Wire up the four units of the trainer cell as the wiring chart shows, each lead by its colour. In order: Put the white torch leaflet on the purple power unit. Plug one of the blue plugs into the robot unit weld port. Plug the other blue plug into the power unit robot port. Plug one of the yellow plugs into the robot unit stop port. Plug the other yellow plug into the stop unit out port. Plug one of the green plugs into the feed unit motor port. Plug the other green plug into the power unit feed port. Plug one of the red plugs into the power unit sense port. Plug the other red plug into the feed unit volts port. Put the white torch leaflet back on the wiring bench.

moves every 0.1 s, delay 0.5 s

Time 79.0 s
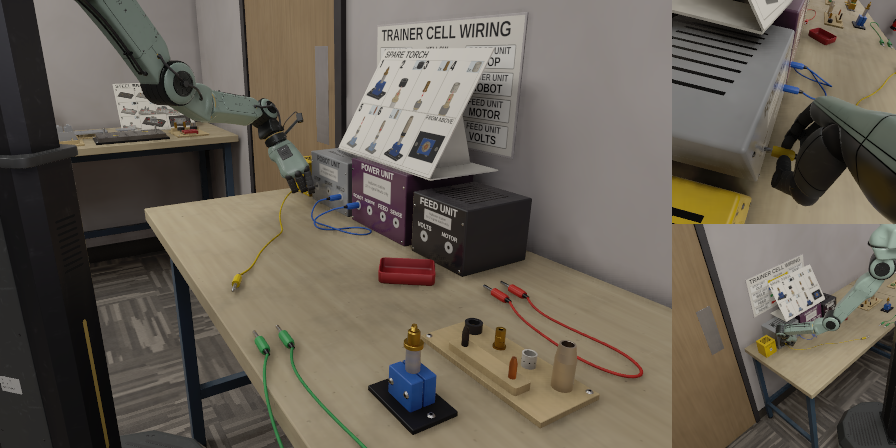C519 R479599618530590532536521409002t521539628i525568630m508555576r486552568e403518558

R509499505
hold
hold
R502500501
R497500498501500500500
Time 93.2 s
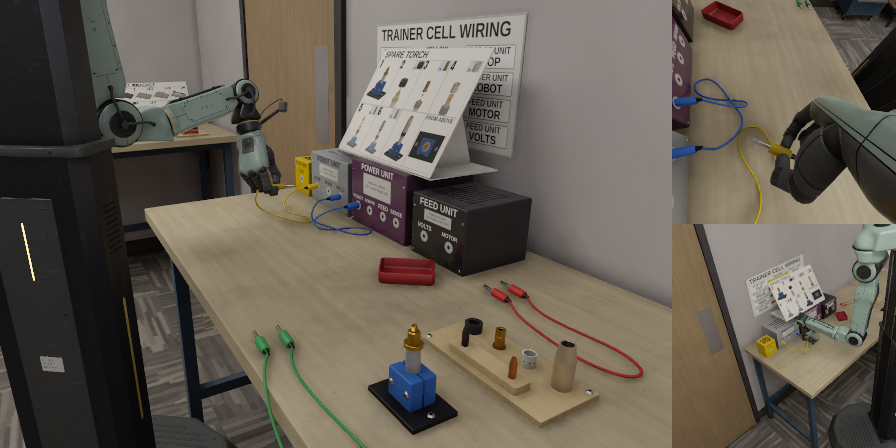C519 R459589584534588534490539409001t523541629i527569630m508554576r486552567e379536533

R496510549499484503500
R494514547498484504500
R493514542498486504500
R494512534498489503500
R496506519499493502500
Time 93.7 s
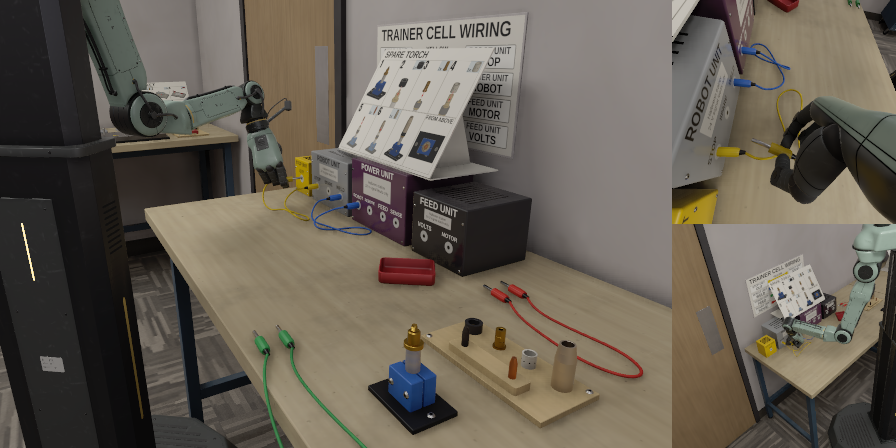C519 R461592616522588543518540410001t523541629i527569630m508554576r486552567e390532551

hold
Rt503515493
Rt503510495i500491495m500500499
Rt503507497i499494497
hold
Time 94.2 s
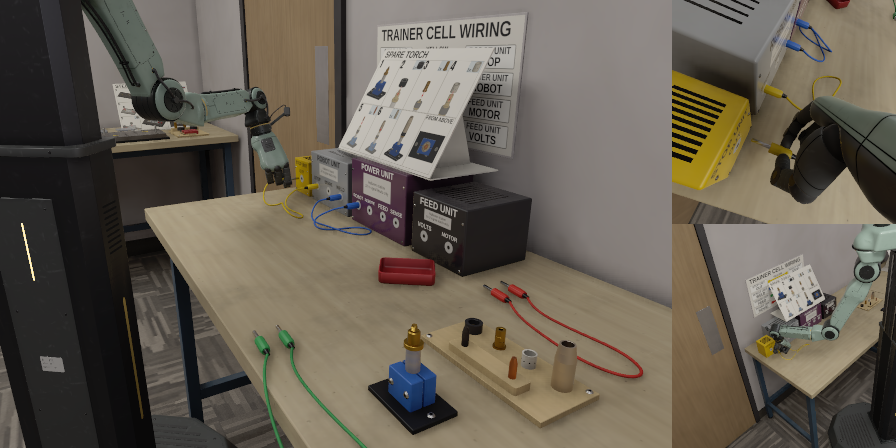C519 R458598637506590543537538415001t523541629i527569630m508554576r486552567e395526564

R501501501
hold
hold
hold
R503501500500493499500
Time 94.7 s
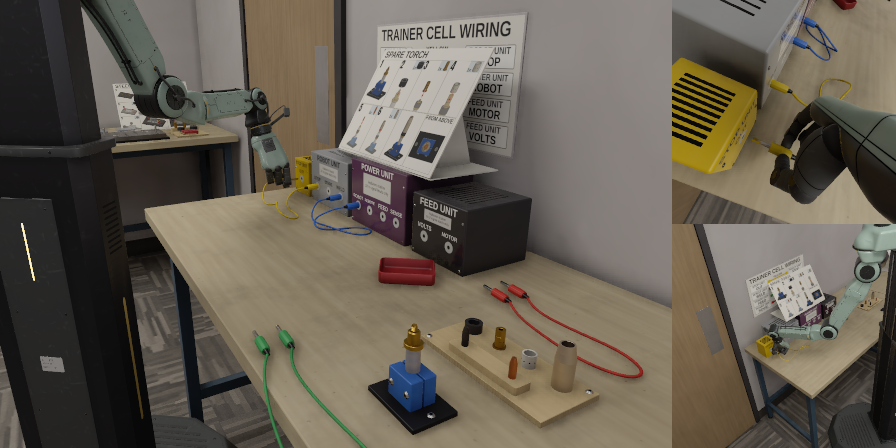C519 R457598639505590543538538416002t525540629i525569630m508554575r486552567e395526565

R506502501500486499500
R506501502500490500500
R505499503
R505499503t500508497m500500501
R505500503
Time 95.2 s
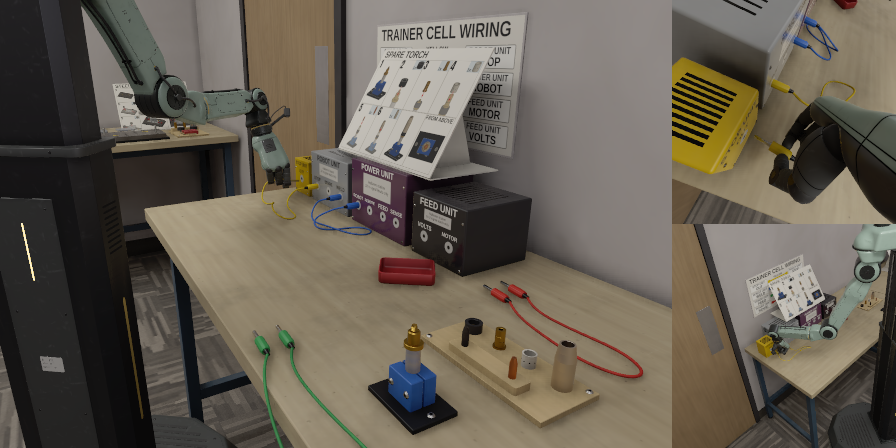C519 R457599639505590543538538416002t525540629i524569630m508554575r486552567e395526565

R503500502
R503499502t501510495i501492496
Rt502512494i502490495
Rt502513494i502489494
R501499502t502515493i503486493
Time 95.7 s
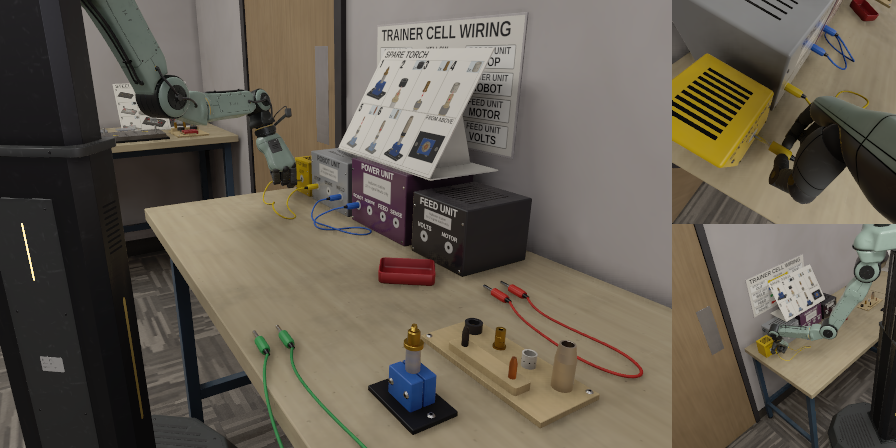C519 R460599640499590543549538422002t525540629i524569630m508554575r486552567e396526565

R496499499t502517492i503485492
R492500496
R492501496t502514493i501486492
Rt502510495i501490495m500500499
Rt502508496i502493496
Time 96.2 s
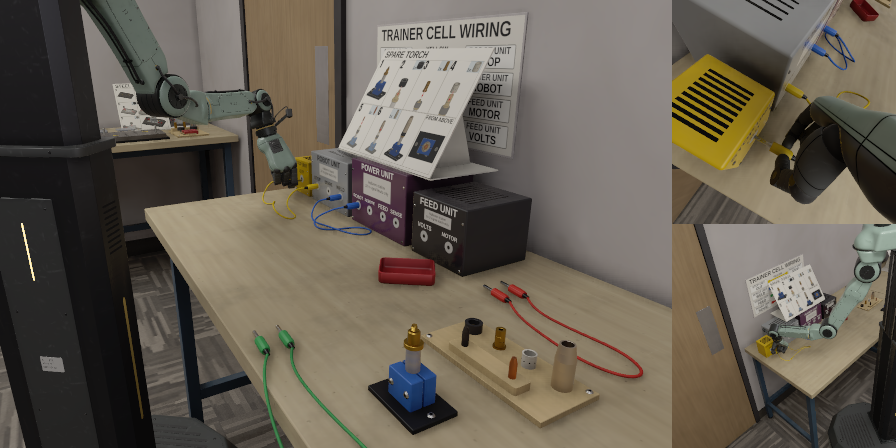C519 R460599640499590543549538422002t524541629i524569630m508554576r486552567e397526565

Rt501507497i501493497
hold
R502499501500504500500
R503498502500507499500
R503499503
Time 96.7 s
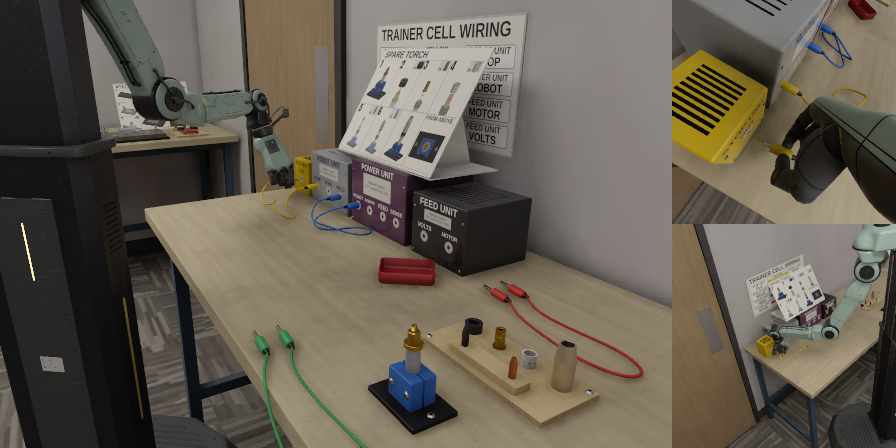C519 R458599639500590543549538422001t523541629i524569630m508554576r486552567e395527563

R504500503500501500500
R506500503
R506500503
hold
Rt503509496i502491496m500500501
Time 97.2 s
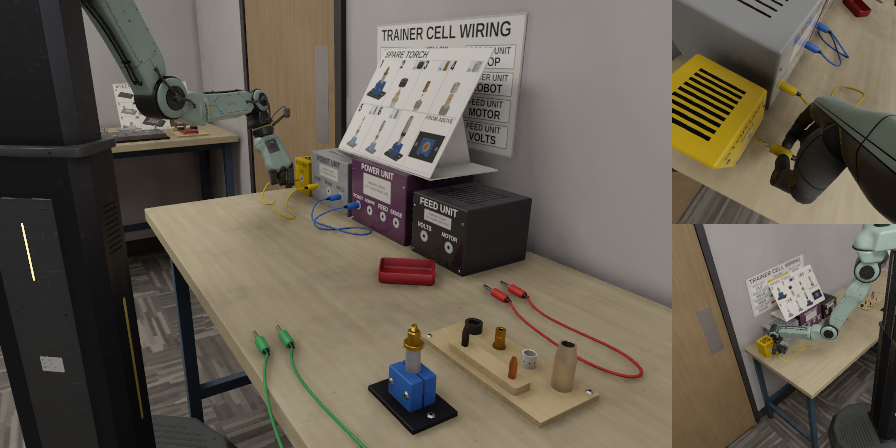C519 R459599639503590543545537419002t523541629i524569630m508554575r486552567e396526565

Rt503511495i502490495
Rt503513494i502488493
R502499502t503515493i503486492
R497499499t503517492i503485491
R492499496t503516492
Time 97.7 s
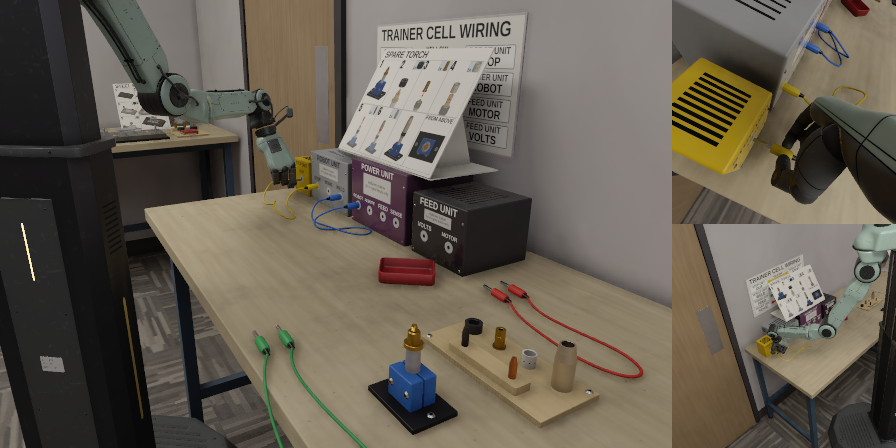C519 R460599640503590543544537419002t522541629i524569630m508554575r486552567e397525567

R493500497i499484490
Rt504512494i497488493m500500499
R499500500t504507497i496492496
Ri497493496
Ri499493497
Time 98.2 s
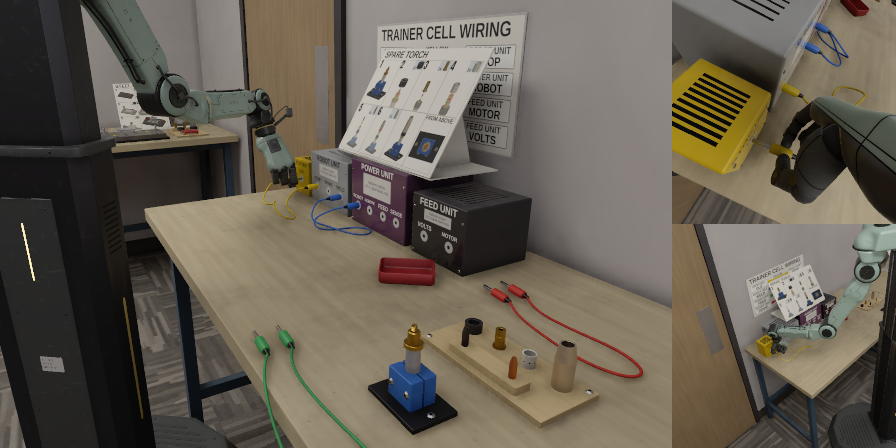C519 R460599640503590543544538419001t523542629i528569630m508554576r486552567e396525566

Ri501494497
hold
R499499499
hold
hold
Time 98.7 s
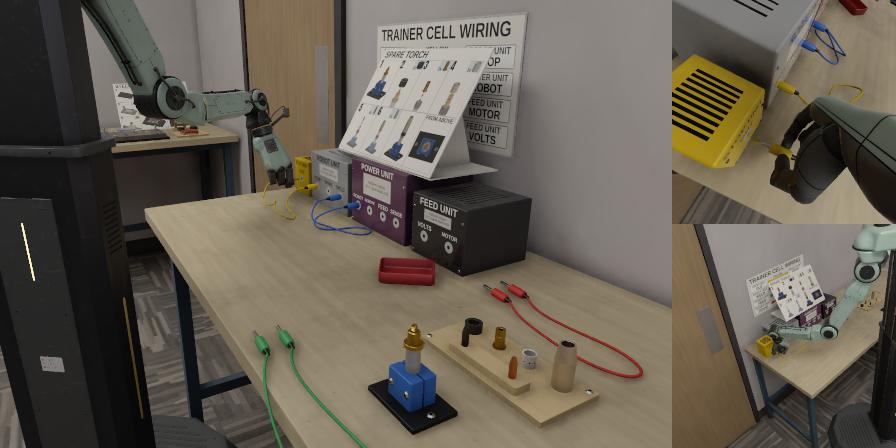C519 R458599639503590543545538419002t524540629i525569630m508554575r486552567e395526565

hold
R502500501500499500500
R504500502500497500500
R504500502
R504500502
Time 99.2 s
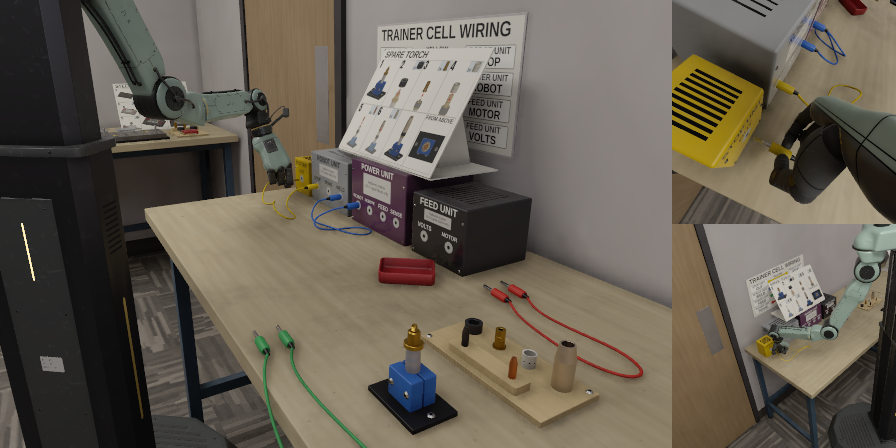C519 R458599639503590543545538419002t525540629i525569630m508554575r486552567e395527564

R505500502
R505500503
hold
R503499502t501509496i501491496m500500501
Ri501492496
Rt501508497i501493497
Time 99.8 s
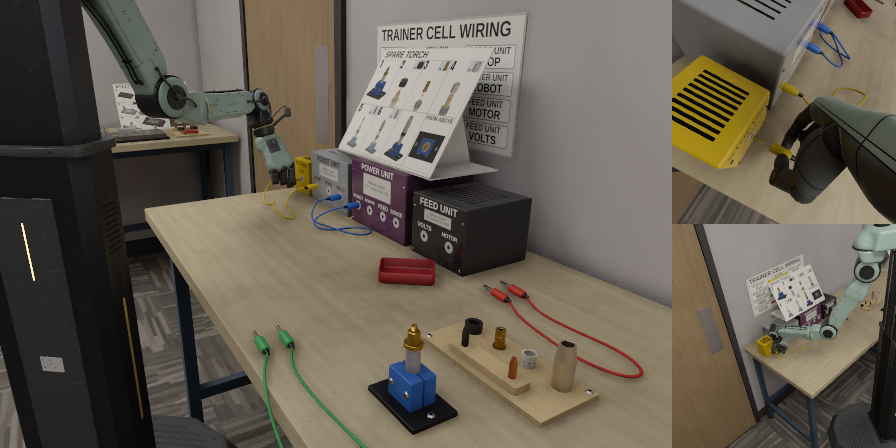C519 R460599640502590543547538420002t525540629i525569630m508554575r486552567e396525566

hold
R501500501
R504500503
R506500504
R506500503
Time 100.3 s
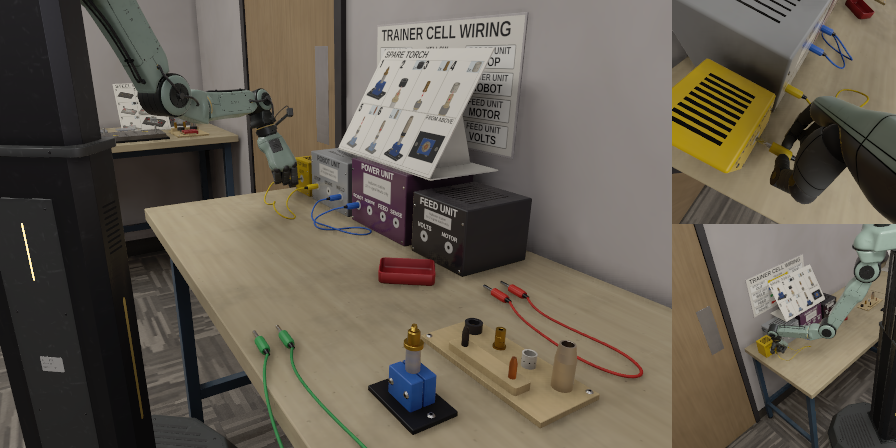C519 R461599641502590543547538420002t524540629i525569630m508554576r486552567e397525566

R507499504t502509496i501492496
R508499505t502510495i501491495
R509499506t503512494i502489494
R508500505t502514493i502488493
R509499505t503515493i503487493
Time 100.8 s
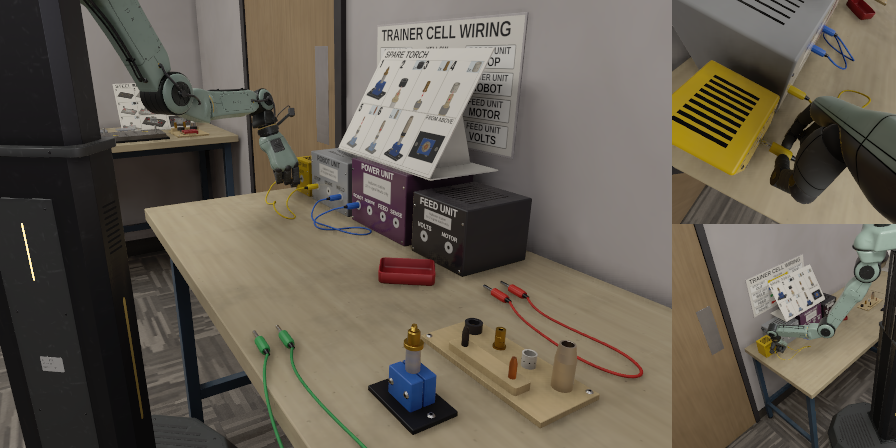C519 R463599642501590543547537420002t523540629i525569630m508554576r486552567e398524568

R510499506t504516492i503485492
R512499507
R513499508t502516492
R512500508
R510499506
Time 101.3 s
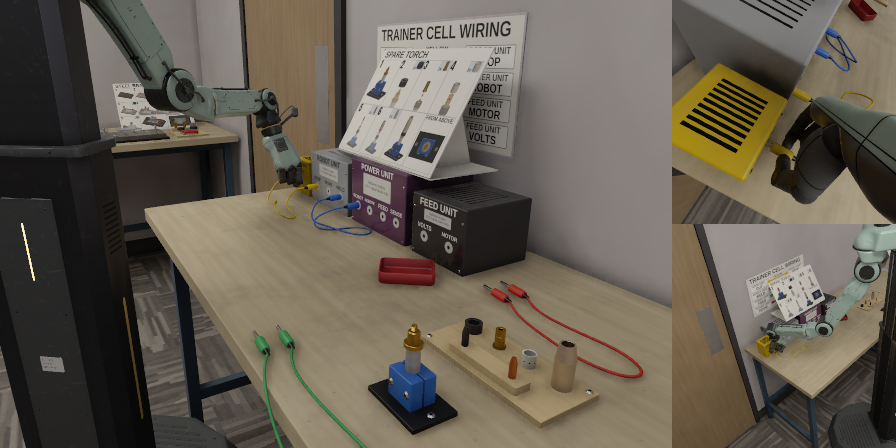C519 R465599643501590543547537420001t522541628i524569630m508554576r486552567e400522570

hold
hold
hold
R502499502
R497500499500500500500
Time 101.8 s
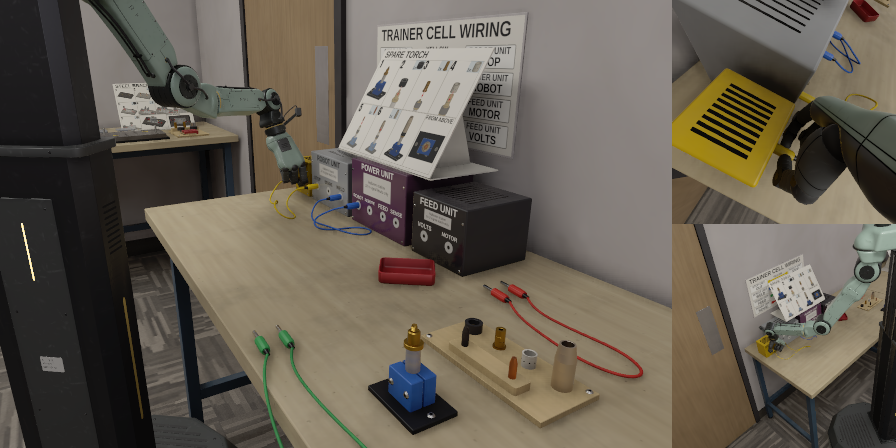C519 R467599644502590543546537420001t520542628i527569630m508554576r486552567e402520572

R497500499
R498500499
hold
hold
R499500499t502512494i500487493
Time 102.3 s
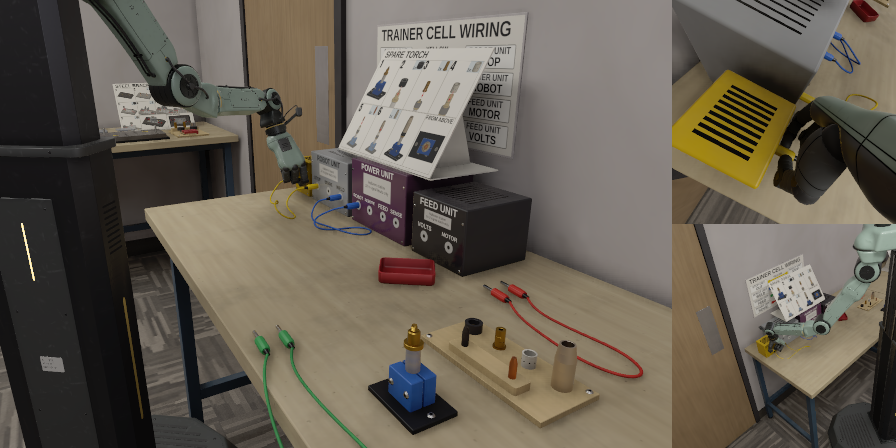C519 R467599644502590543546537419001t521542628i527569630m508554576r486552567e402521572

R500500500500500500500t501504498i500496498
Rt500499500i501500500
Ri500501500
R499500500500500500500i500501500
R497500499t500499500
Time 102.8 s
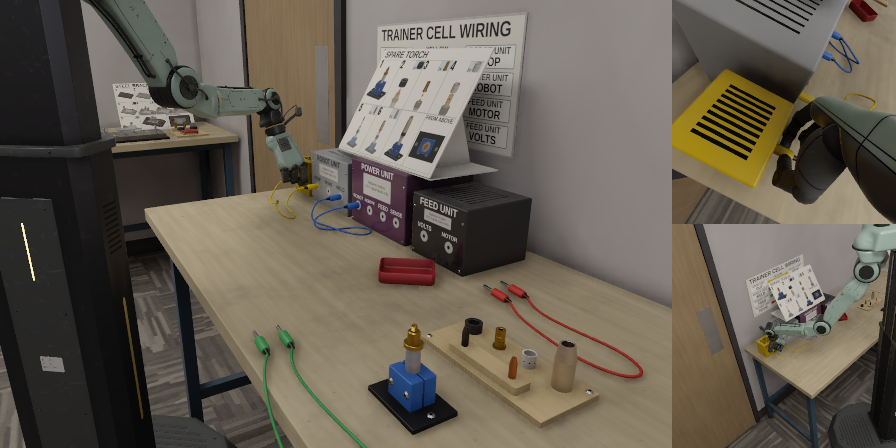C519 R467599644502590543546537419001t521542628i527569631m508554576r486552567e402521572

R492501497t500497500i500503500
R488503495t500494500i499507500m500499504r500498504
R490502496i498508499m500499507r500497507
R493501498t501498500i498504499m500500507r500497508
R496501499i498500500m500500507r500499507
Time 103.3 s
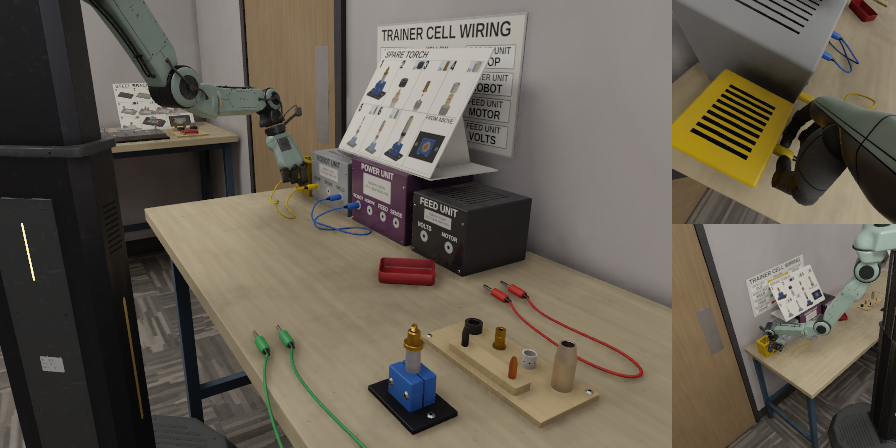C519 R467599644502590543545537419004t521540628i527571631m508554576r486552567e402521572

Ri498499500m500499506r500500505
Rm500499505r500500504
hold
R499498499t500498500i499502500
R496488493500499500500t500494500i499506500
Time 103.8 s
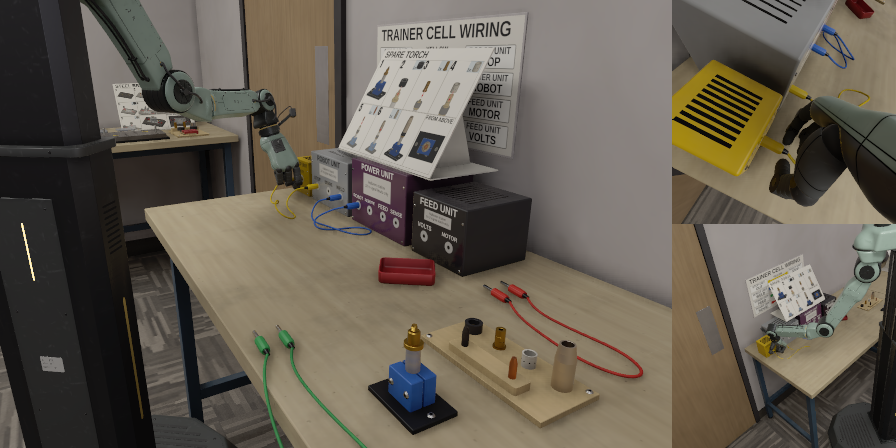C519 R462600642502590543546537419013t522534628i525579630m508553583r487548575e398523569

R493480487501497500500t500491500i499509500
R491485485502491501500t500491502i499510501
R489493487502484501500t497490507i498510506
R489496489503482501500t496489513i498507510
R489496489503482501500t498489515i498510516
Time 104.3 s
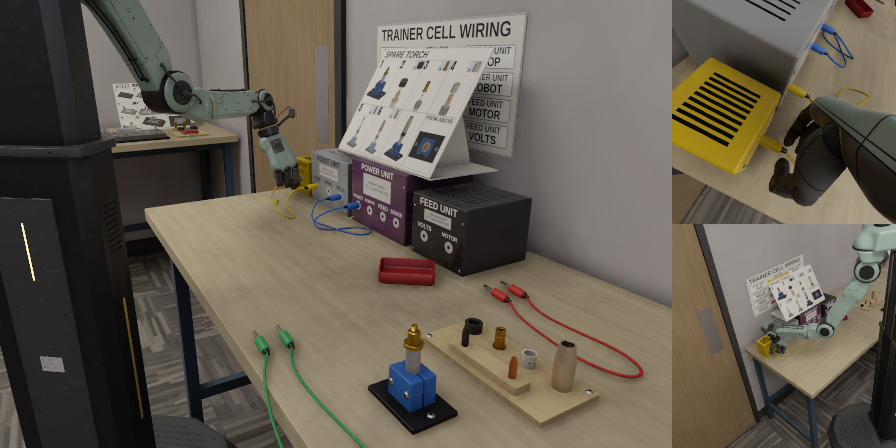C519 R462599642502590543545537419012t522534628i523578630m508552589r487548580e398524568

R489496488503481500500t500492512i499504511
R489496488503481500500
R488496488503482500500t500498503i500501502
R487496488503482500500
R488496488503482500500t500500499i500502501
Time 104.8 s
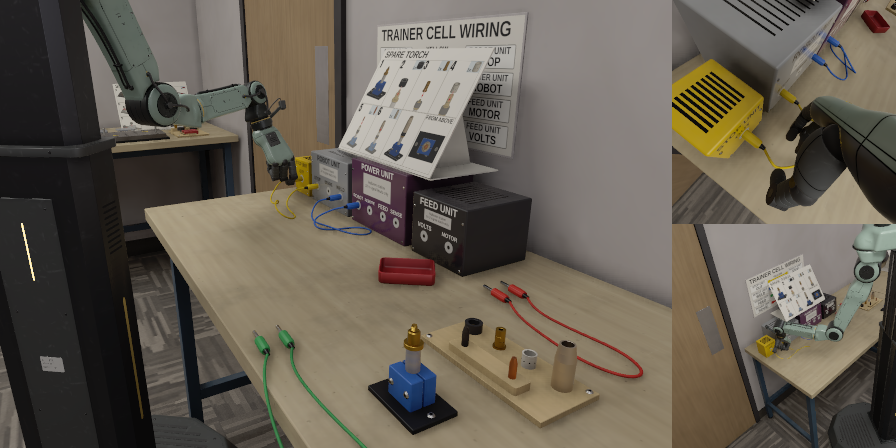C519 R456592634490589545563541434037t519517639i520595639m508552589r487548580e391531553

R488495488503482501500t500500499
R487495488503481500500
R487495488503481500500
R487495488503482500500
R487495488503482500500
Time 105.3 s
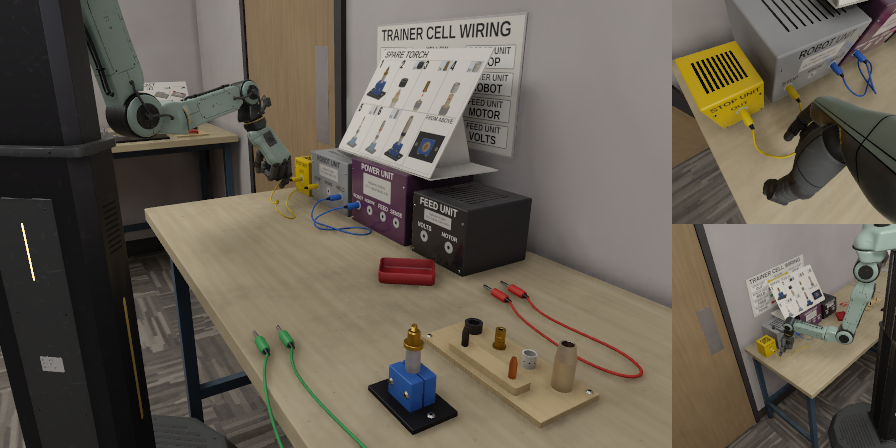C519 R449590628474586543582544463047t519511649i519601649m508552589r487548580e384535541

R486496488503482500500
R486495489503482499500
R486495489503482499500
R486495488504482500500
R486495488504482500500
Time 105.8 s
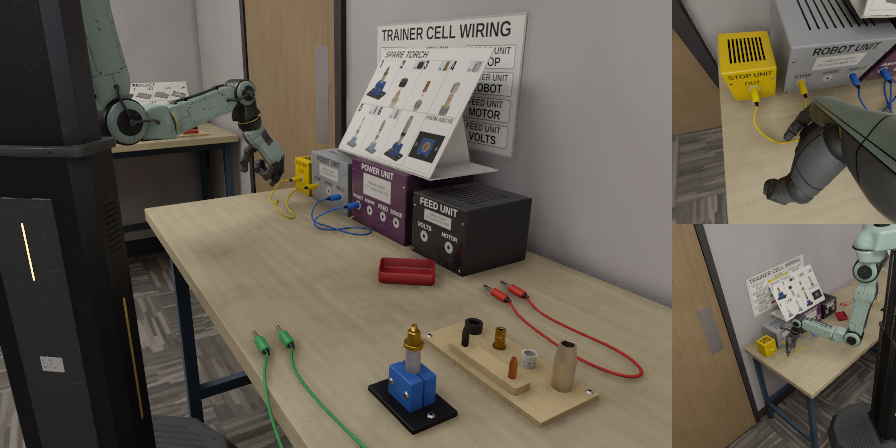C519 R442587621461584537589545493047t519511648i520601649m508552589r487548580e380536534

R486495488503481499500
R485495488503482499500
R485496489503482499500
R485496488503482499500
R485495488504482500500
